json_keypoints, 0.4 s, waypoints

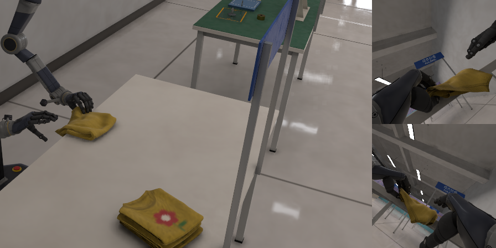R 359 -96 -8, 84 39 -37, 33 15 93, 96, tips 15 -12 123, 21 104 125, 4 106 125, -13 107 122, -27 102 104. L 419 55 9, 84 -40 -38, -34 16 -93, 7, tips 16 -39 122, 21 -60 125, 4 -61 125, -13 -57 122, -27 -58 109. Base. Camera 1428 -1484 1051, -29 82 -50, 91 39 11
{"right": {"points": [257.5, -143.5, 36.5, 339.3, -105.4, -61.6, 378.0, -87.5, 46.3], "thumb": [15.1, -12.1, 123.0], "index": [20.6, 103.6, 124.9], "middle": [3.9, 106.4, 125.3], "ring": [-12.5, 106.9, 121.7], "little": [-27.1, 101.7, 103.7]}, "left": {"points": [318.3, 102.7, 54.0, 414.2, 57.4, -3.7, 423.3, 53.1, 20.8], "thumb": [16.0, -38.8, 122.2], "index": [21.4, -59.6, 124.6], "middle": [4.0, -61.1, 124.5], "ring": [-12.7, -56.7, 121.7], "little": [-27.5, -58.3, 109.4]}, "base": [0.0, 0.0, 0.000]}

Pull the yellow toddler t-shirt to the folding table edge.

{"right": {"points": [348.1, -113.1, 42.8, 430.0, -74.9, -55.0, 468.5, -57.2, 52.5], "thumb": [15.0, -12.3, 123.5], "index": [20.7, 105.5, 124.2], "middle": [3.9, 106.6, 125.3], "ring": [-12.5, 107.0, 121.9], "little": [-27.6, 104.4, 101.9]}, "left": {"points": [318.6, 102.8, 53.7, 415.6, 57.0, -1.0, 422.5, 53.7, 17.5], "thumb": [16.1, -45.1, 119.9], "index": [20.8, -54.1, 122.7], "middle": [4.2, -59.4, 123.7], "ring": [-12.6, -57.0, 122.0], "little": [-27.3, -59.1, 109.4]}, "base": [0.1, 0.0, 0.000]}
